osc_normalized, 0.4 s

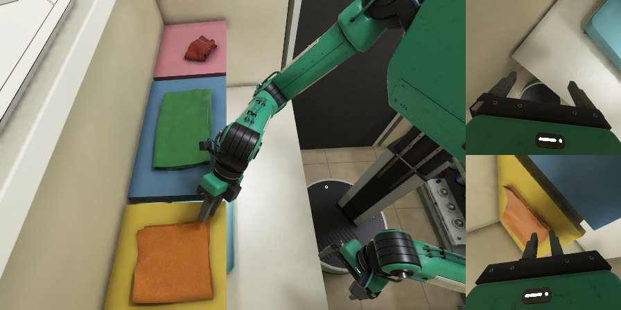R 668 -131 439, 64 22 -74, -70 -24 -67, 24. L 440 149 273, 34 -5 -94, 3 -100 6, 110. Base. Camera 661 76 1027, -19 -47 -86, -86 50 -8

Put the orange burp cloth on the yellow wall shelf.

[0.003, 0.005, 0.180, 0.000, 0.000, 0.000, 0.56, 0.000, 0.000, 0.000, 0.000, 0.000, 0.000, -1.00, 0.000, 0.000, 0.000]
